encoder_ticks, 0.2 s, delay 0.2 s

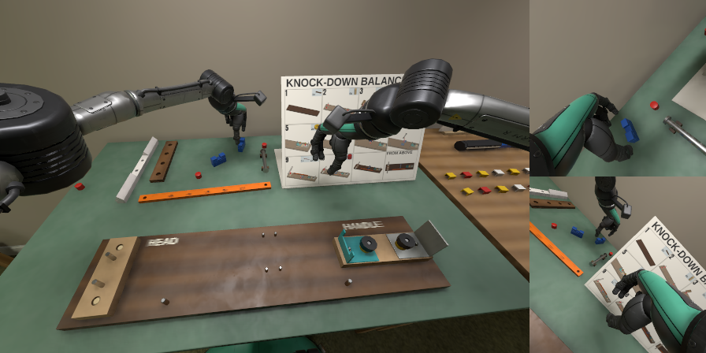R joints 93 71 -78 130 -113 71 -132, 462 -179 143, 1 1 -100, 97 25 1, 37, tips 15 21 124, 23 72 125, 7 73 125, -10 40 66, -21 39 59. L joints 101 9 -107 49 84 -47 32, 714 22 62, 0 0 -100, -97 25 0, 44, tips 15 -6 124, 15 -87 125, 6 -44 75, -10 -40 66, -22 -39 59. Torso joints 231. Base. Head -5 38. Camera 147 -8 433, 69 -7 -72, -9 -100 1
3110,2851,1166,3532,762,2855,551,37,15,21,124,23,72,125,7,73,125,-10,40,66,-21,39,59,3201,2152,835,2602,3005,1509,2416,44,15,-6,124,15,-87,125,6,-44,75,-10,-40,66,-22,-39,59,231,0,0,2048,1990,2480

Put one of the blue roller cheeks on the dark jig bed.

3110,2851,1165,3532,762,2854,550,37,15,20,124,23,73,126,7,73,125,-10,40,67,-21,39,59,3195,2148,833,2598,2999,1516,2419,38,15,-9,124,15,-85,125,6,-44,74,-10,-41,66,-21,-39,60,231,0,0,2048,1991,2480
